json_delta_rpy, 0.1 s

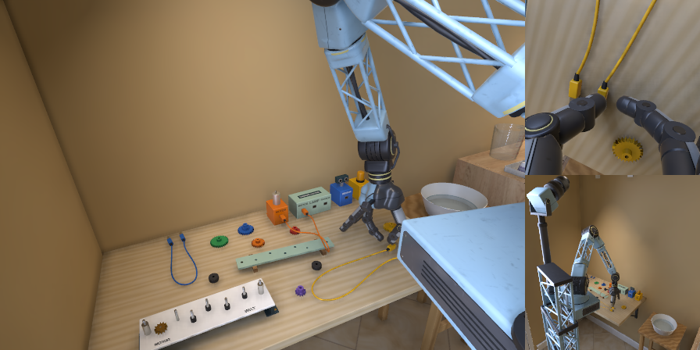R 467 75 42, -15 -11 -98, 80 57 -18, 11, tips 0 -19 175, 30 121 160, 0 15 177, -30 120 161. Camera -198 491 610, 90 -9 -43, -14 -99 -7

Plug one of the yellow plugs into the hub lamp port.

{"arm": {"position": {"x": -1.5, "y": -0.1, "z": -3.3}, "grip": 0.02, "thumb": {"thumb_x": 0.0, "thumb_y": 3.8, "thumb_z": -1.0}, "index": {"index_x": 0.0, "index_y": -1.6, "index_z": 0.9}, "middle": {"middle_x": 0.0, "middle_y": -6.7, "middle_z": -2.7}, "ring": {"ring_x": 0.0, "ring_y": -2.0, "ring_z": 1.4}}}
